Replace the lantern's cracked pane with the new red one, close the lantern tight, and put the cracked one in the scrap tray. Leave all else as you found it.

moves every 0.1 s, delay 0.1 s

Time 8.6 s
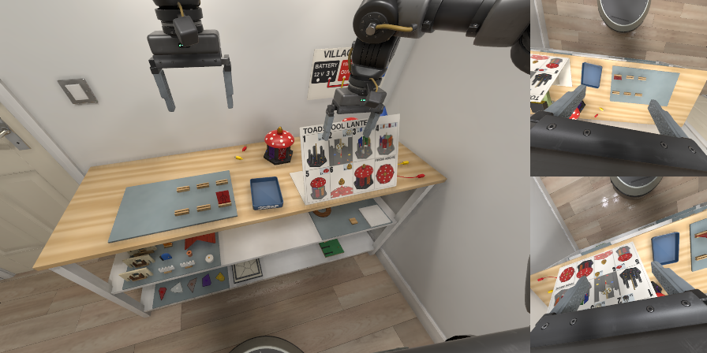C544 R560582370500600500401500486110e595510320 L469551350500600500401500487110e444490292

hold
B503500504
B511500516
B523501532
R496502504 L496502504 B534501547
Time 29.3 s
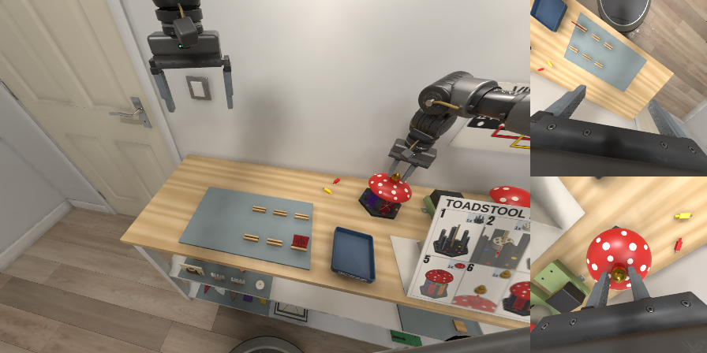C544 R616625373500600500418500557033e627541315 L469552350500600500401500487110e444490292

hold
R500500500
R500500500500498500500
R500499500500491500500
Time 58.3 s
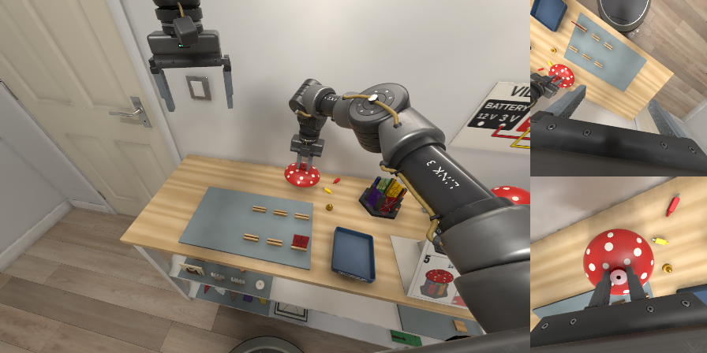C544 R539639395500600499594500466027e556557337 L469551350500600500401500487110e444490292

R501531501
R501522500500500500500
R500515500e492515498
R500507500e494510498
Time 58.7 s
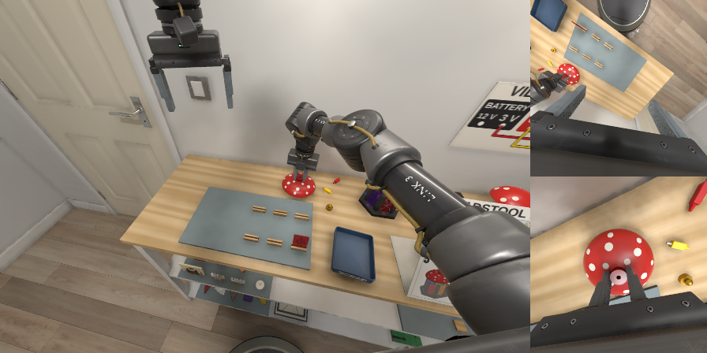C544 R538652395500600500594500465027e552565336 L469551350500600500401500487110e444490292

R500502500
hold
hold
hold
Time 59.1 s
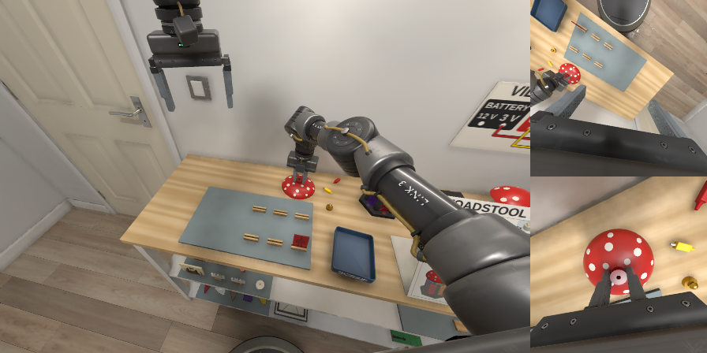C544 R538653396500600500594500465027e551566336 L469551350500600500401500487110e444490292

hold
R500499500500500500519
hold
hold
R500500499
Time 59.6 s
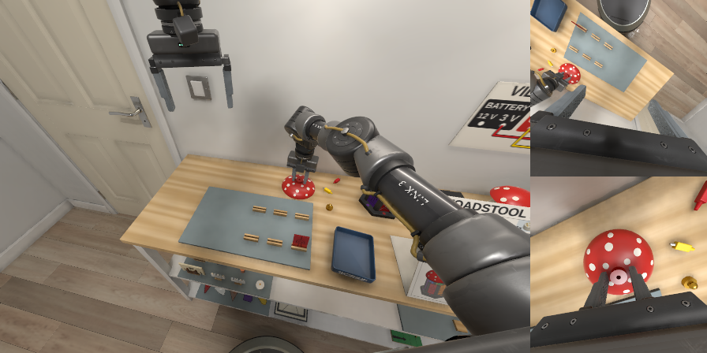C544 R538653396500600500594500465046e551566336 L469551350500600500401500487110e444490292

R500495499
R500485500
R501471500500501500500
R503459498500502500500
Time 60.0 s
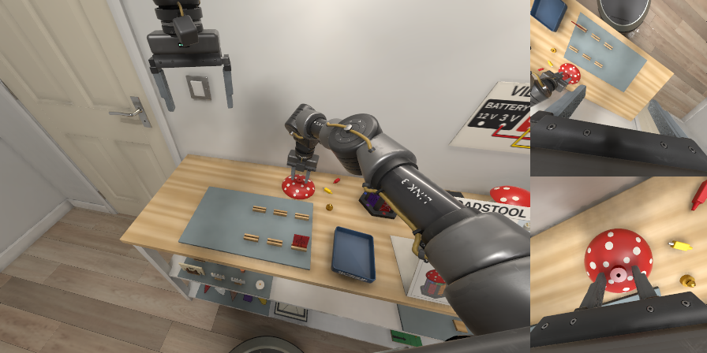C544 R538649396500600500594500465046e553562336 L469551350500600500401500487110e444490292

R508451496500504500500
R515448493500507500500
R523452489500512500500e542454497
R531461485499516500500e548457493
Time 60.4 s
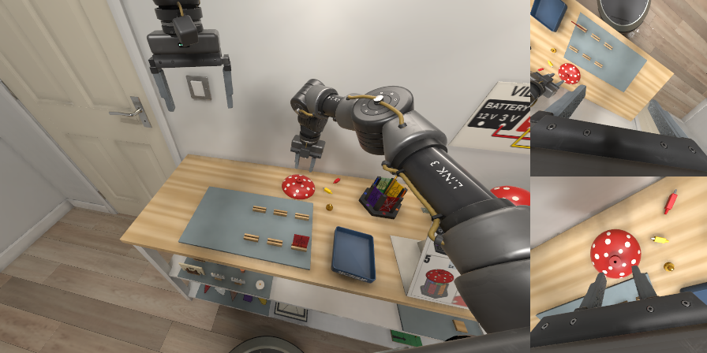C544 R541632394500600501591500460046e562550337 L469551350500600500401500487110e445490292

R535472482499519500500e547467491
R536481483499520500500e546479489
R537488483499520500500e544487489
R537494483499519500500e541490488
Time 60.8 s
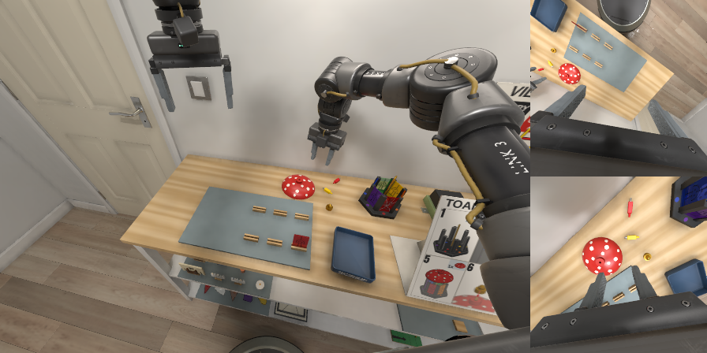C544 R557618387500600501576500435046e586535333 L469551350500600500401500487110e444490292

R537497483500519500500e540491487
R536498482500520500500e539495486
R536498482500520500482e538498485
R537498483499520500500e536500484
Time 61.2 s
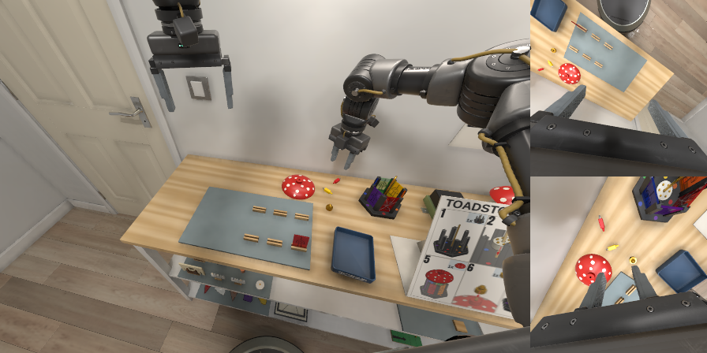C544 R572617380500600501555500417046e602532327 L469551350500600500401500487110e444490292

R536498483499519500500e532496483
R536498483500519500500e530494482
R536498483500519500500e530496481
R537497483500520500500
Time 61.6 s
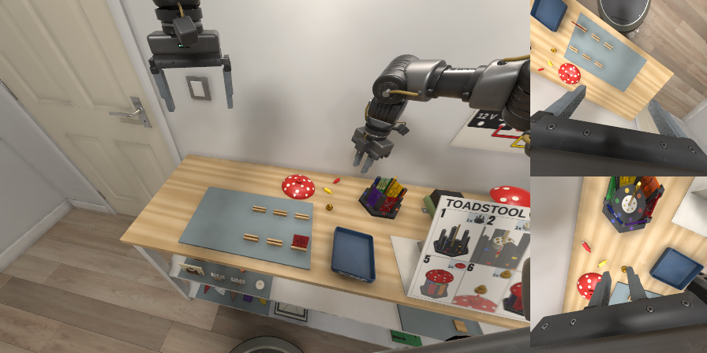C544 R587616373500600500530500405028e616531320 L469551350500600500401500487110e444490292

R536498483499520500500
R536498482499520500500
R536499483500519500500
R536500483500519500500
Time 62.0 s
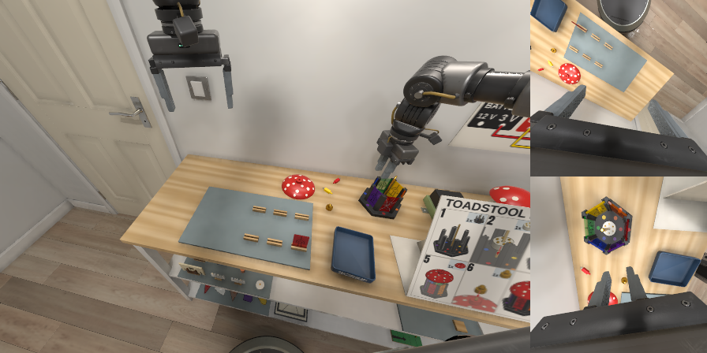C544 R602616366500600500502500400028e627532311 L469551350500600500401500487110e444490292

R532508485500517500500
R523523489500512500500
R512531494500507500500
R505527498
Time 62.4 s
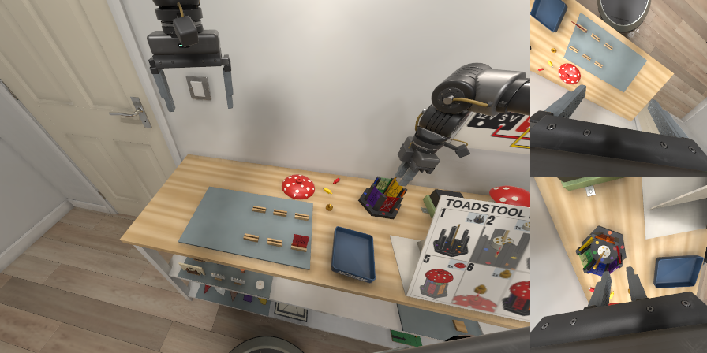C544 R613621361499600500482500402028e635538307 L469551350500600500401500487110e444490292

R501517500
hold
R499501499
hold
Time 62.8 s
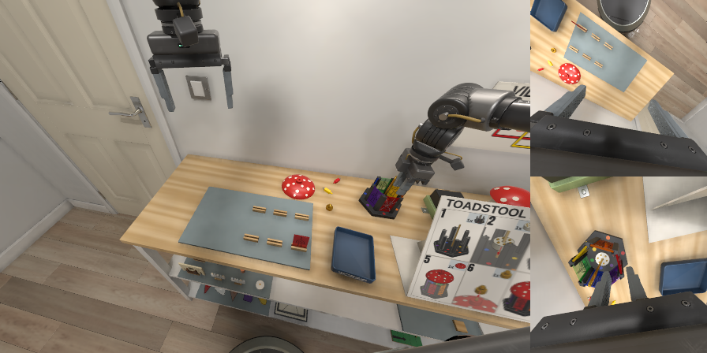C544 R614628361500600500480500402028e635540307 L469551350500600500401500487110e444490292

hold
hold
R500509500e497502504
R500519500e497506505
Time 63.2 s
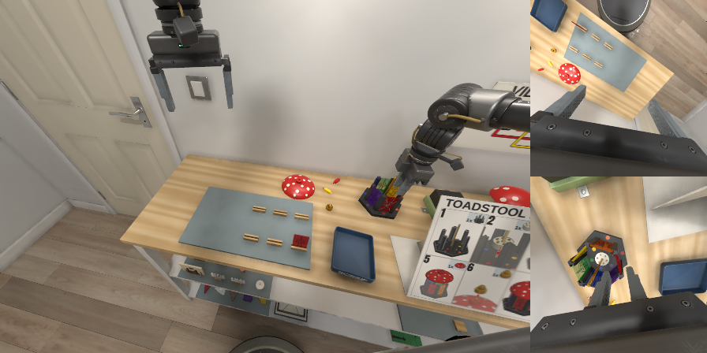C544 R614628361500600500480500402028e635540307 L469551350500600500401500487110e444490292

R500526500
R500526500500500500500
R500523500
R500518500
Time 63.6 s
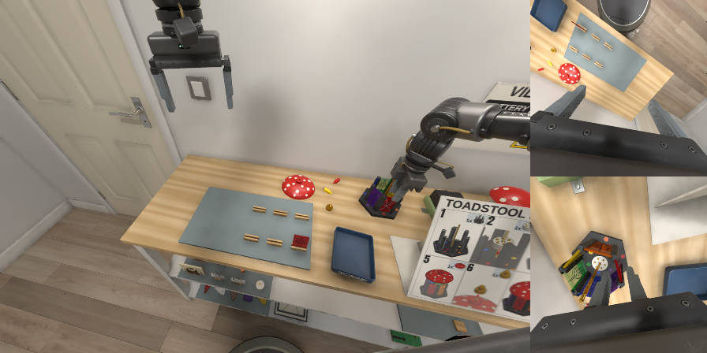C544 R614638361500600500480500402028e634545309 L469552350500600500401500487110e444490292

R500510500
hold
hold
R499500500500500500472
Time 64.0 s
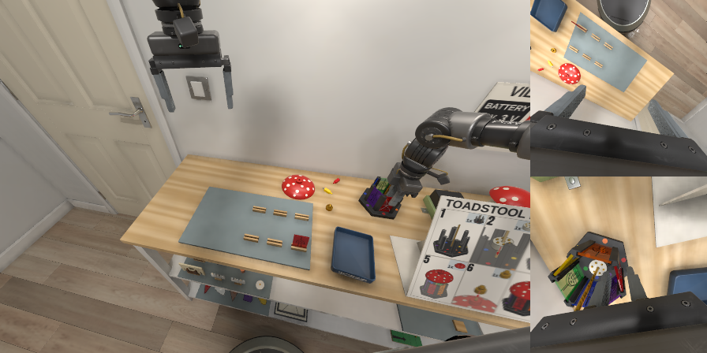C544 R614642361500600500480500402028e634547309 L469551350500600500401500487110e444490292

hold
R500500500
hold
hold
hold
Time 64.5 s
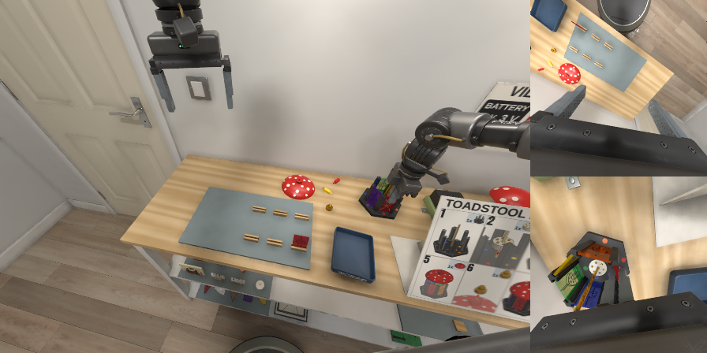C544 R614642361500600500480500402003e634547309 L469551350500600500401500487110e444490292

R500498500
R500490500
R499480500
R499469500
R500463500
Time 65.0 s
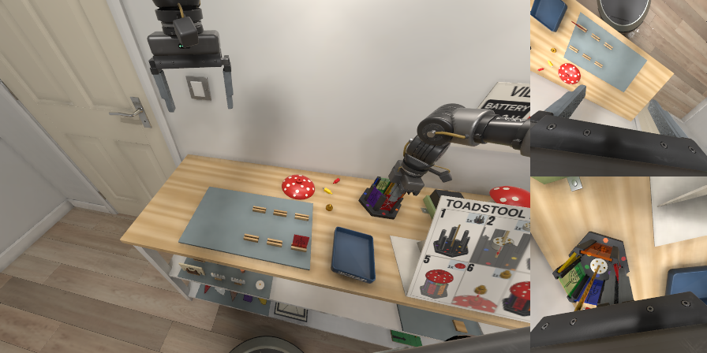C544 R614637361500600500480500402003e634544308 L469552350500600500401500487110e444490292

R500460500e500478494
R500462499
R499470500
R499479500
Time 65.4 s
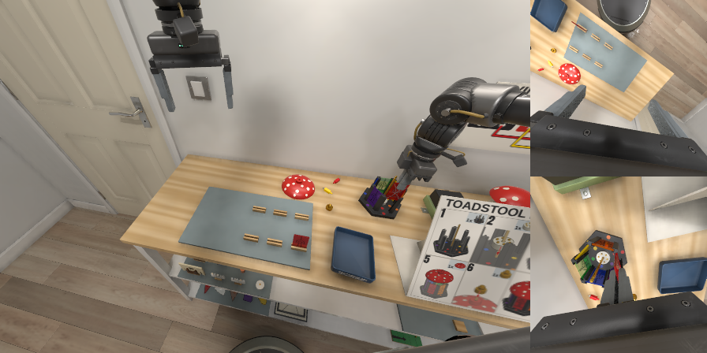C544 R614621361500600500480500402003e635536306 L469551350500600500401500487110e444490292

R500489500
hold
R500500500
hold
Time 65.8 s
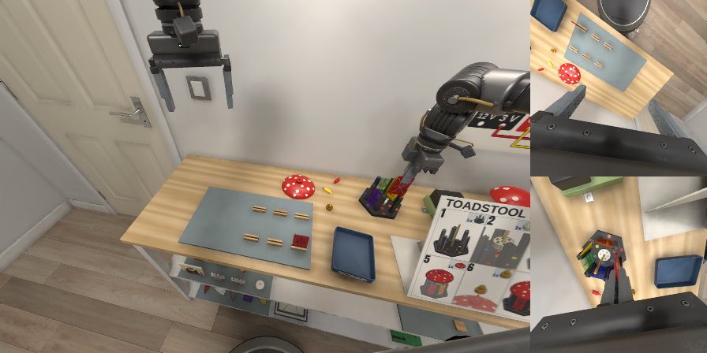C544 R614617361500600500480500402003e634535306 L469551350500600500401500487110e444490292

hold
R491497499499500500500
R482495498498500500500e490491507
R468496496496501500500e483487512
R458499493494502501500e479489516
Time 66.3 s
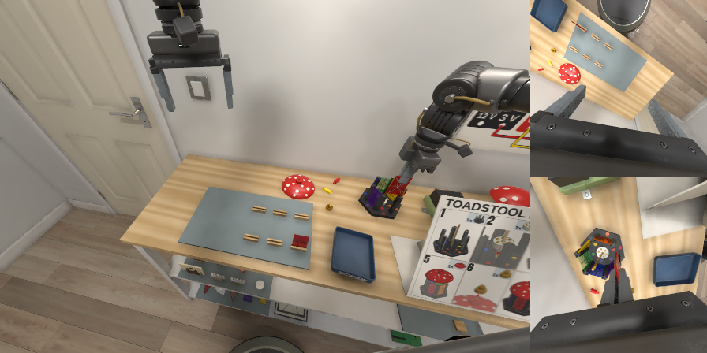C544 R609616361500600498480498402003e630532308 L469551350500600500401500487110e444490292

R451502487493503502500
R450503481492503503500e480495515
R452504473491503503500e484493510
R458504465491503503500e490497507
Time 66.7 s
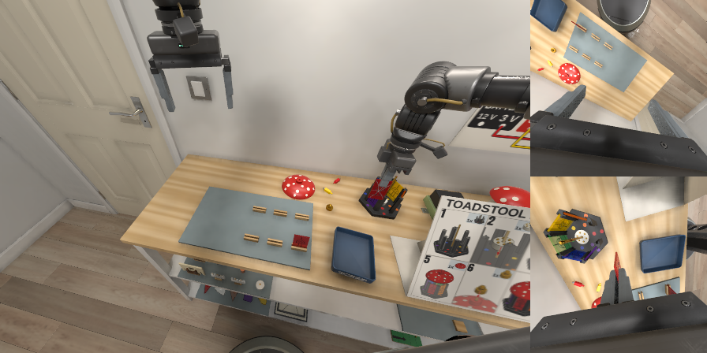C544 R590617354497599488476488404003e623529314 L469551350500600500401500487110e444490292

R464505456491503503500e500503501
R471506451492503503500e507506497
R478508448492503503500
R484510447492503503500
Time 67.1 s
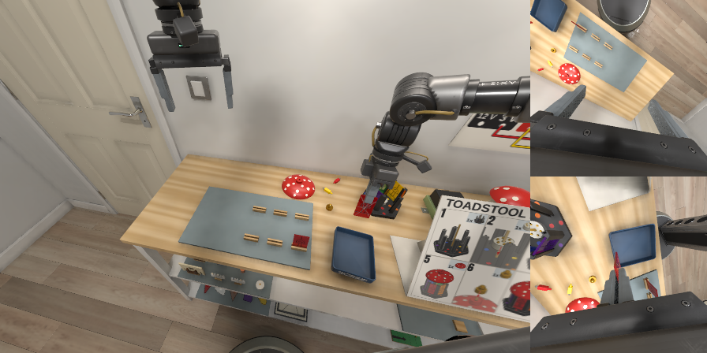C544 R576620337494597477473476407003e624531314 L469551350500600500401500487110e444490292

R488519452493502502500
R490530458494502502500
R493538472496501502500
R496542485
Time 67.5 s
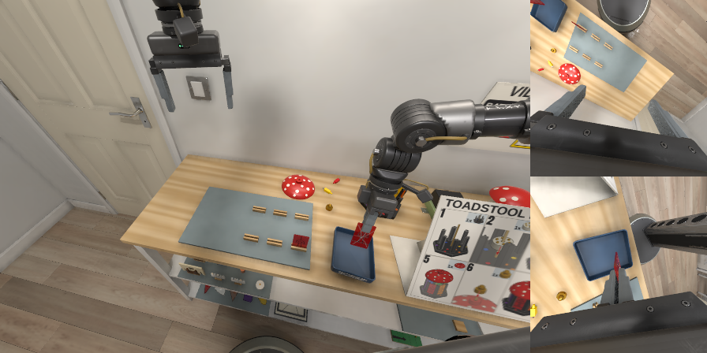C544 R571629318490594468471467410003e627540314 L469551350500600500401500487110e444490292

R499536495499501501500
R500527498
R500518500
R500513499
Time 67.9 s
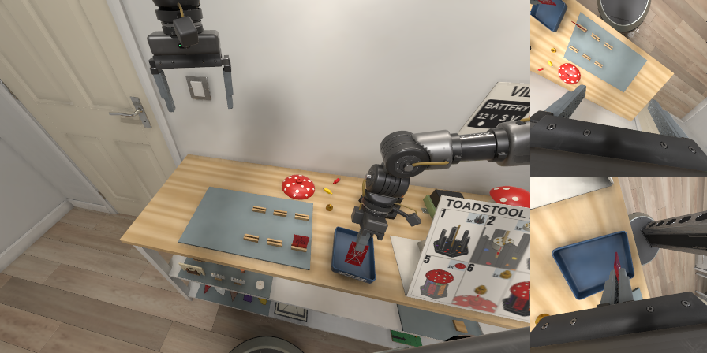C544 R570643316489594467471465411003e627548316 L469551350500600500401500487110e444490292

R500507500
R500503500
hold
hold
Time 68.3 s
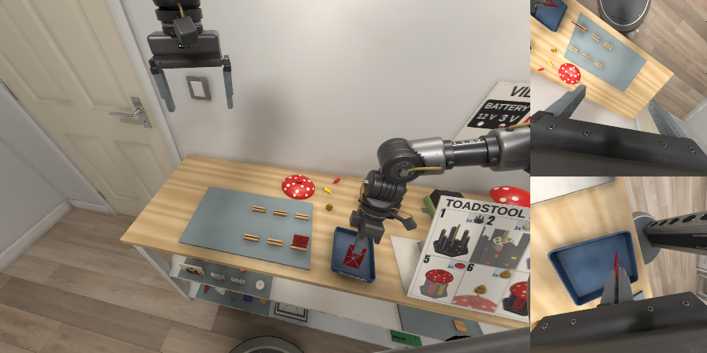C544 R570646316489594467471465411003e626550316 L469551350500600500401500487110e444490292

hold
R500499500500500500530
hold
hold
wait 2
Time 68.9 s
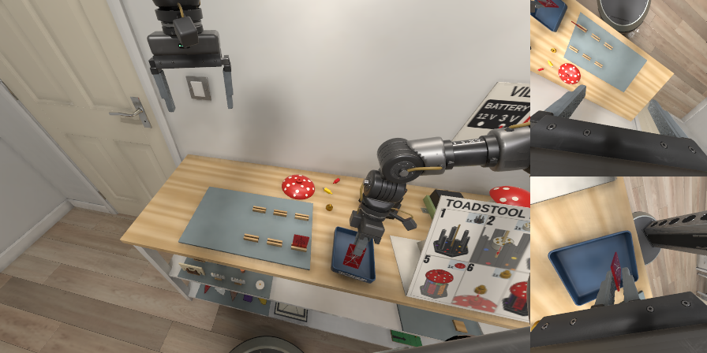C544 R570645316489594467471465411028e626550316 L469551350500600500401500487110e444490292

hold
R499501499500500500540
R499502499500500500540
R499503499500500500540
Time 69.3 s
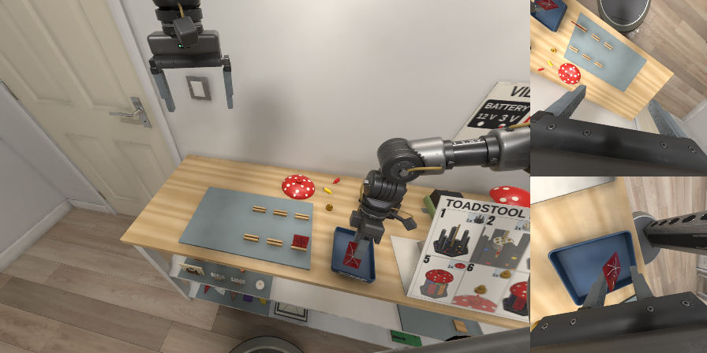C544 R570646316489594467471465411054e626550316 L469551350500600500401500487110e444490292

R500503500500500500539
R500504499
R500505499
R500506499
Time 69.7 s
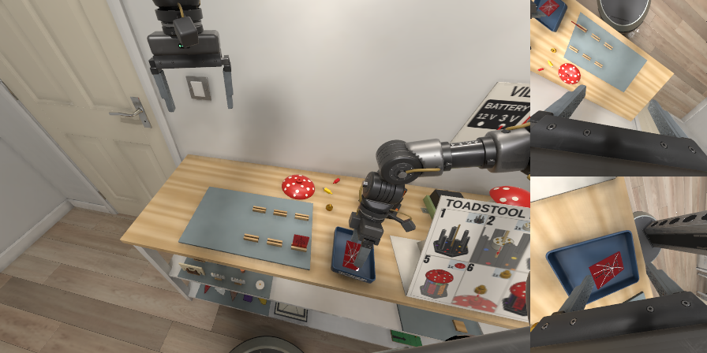C544 R570647316489594467471465411098e626551317 L469551350500600500401500487110e444490292

R500505500
R501502502
R502498508
R503494512501500499500
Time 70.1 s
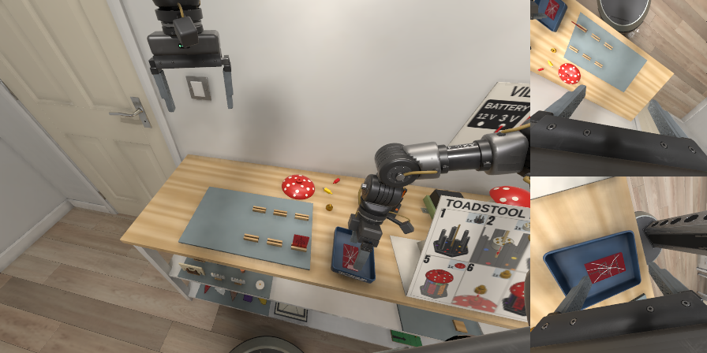C544 R570649316489594467471465411100e626552317 L469551350500600500401500487110e444490292

R504491513502500499500
R503487509504500499500
R502481506508500498500
R498473504512499496500
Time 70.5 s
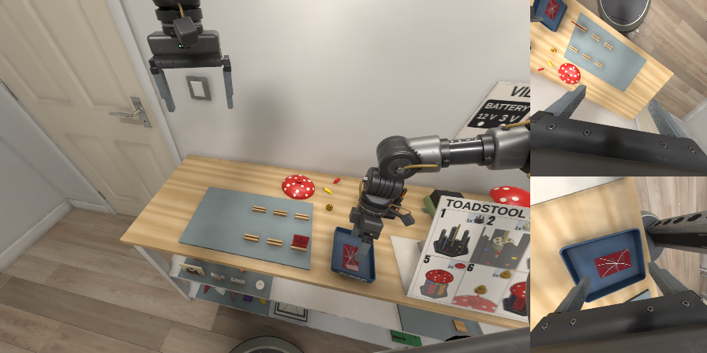C544 R572644321490595471470470410100e627548316 L469551350500600500401500487110e444490292

R493466504515499495500e497472497
R483464505515499494460
R470465505515498495460
R458474505511497496460
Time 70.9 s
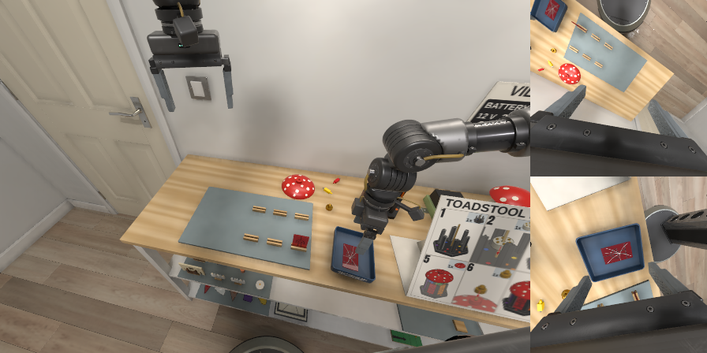C544 R567631323497600491470491405092e621536318 L469551350500600500401500487110e444490292

R451485504506496498460
R447494503502496499463e443487526
R445498502501496500500
R449502502500496500500
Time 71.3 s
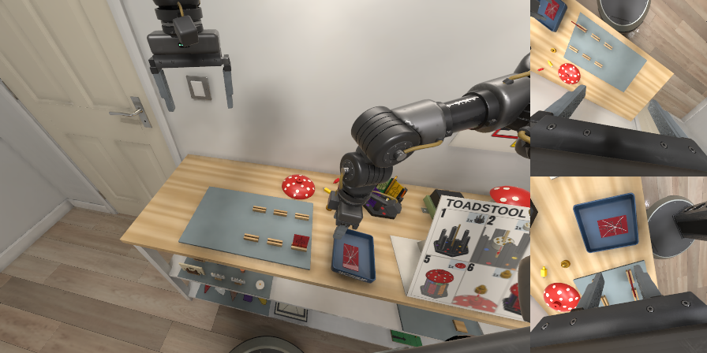C544 R547625324500600500475500403039e599530328 L469551350500600500401500487110e444490292

R456508501500497501500
R469513501500498501500
R483516500
R494513501500499500500
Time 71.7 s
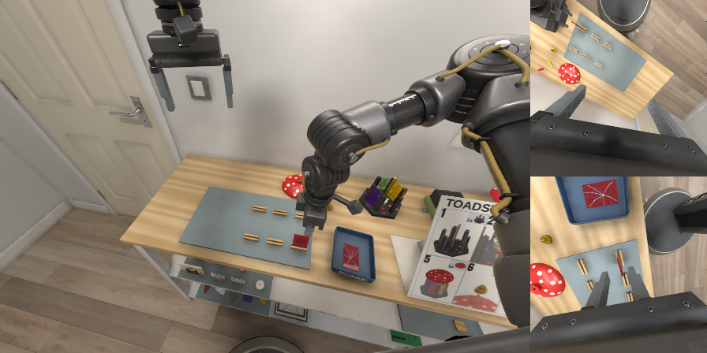C544 R532628324500600500478500402033e587532332 L469551350500600500401500487110e445490292

hold
R501501500
hold
R500500499
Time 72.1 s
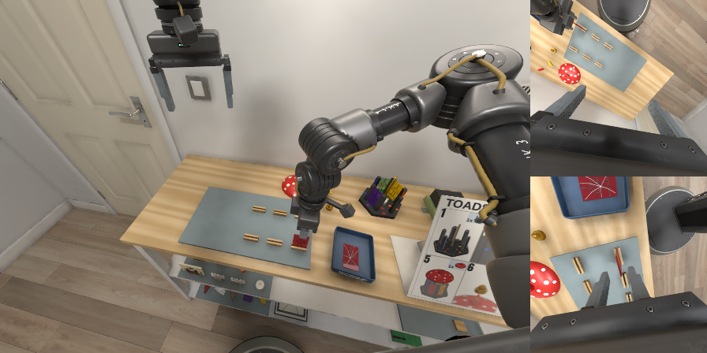C544 R531631325500600500479500402033e584535333 L469551350500600500401500487110e444490292

hold
hold
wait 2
R500508500
R500516501
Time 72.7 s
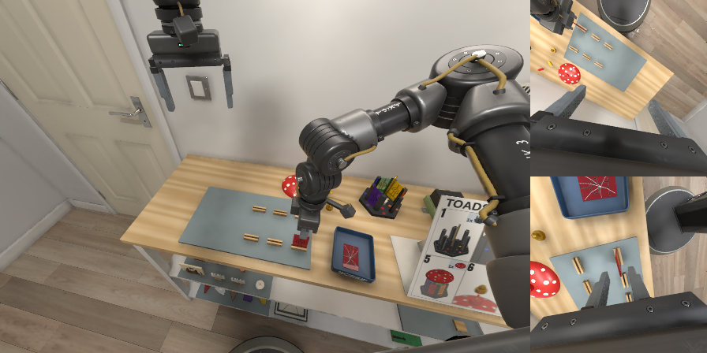C544 R531631324500600500479500402033e584535333 L469551350500600500401500487110e444490292

R500522501
R500523501e496516504
R499520500e495513503
R499516499
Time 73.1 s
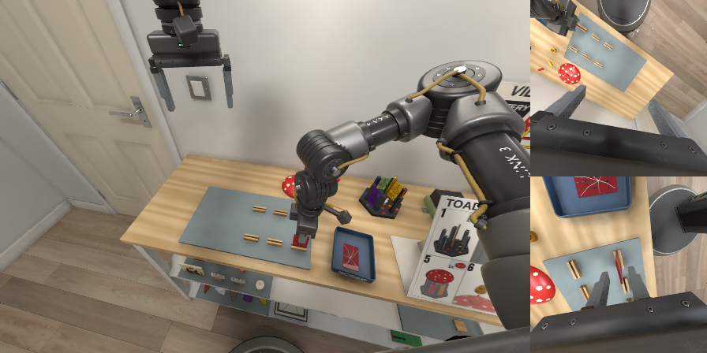C544 R531640325500600500479500402033e582542335 L469551350500600500401500487110e444490292

R500509499
hold
hold
R500499500500500500467
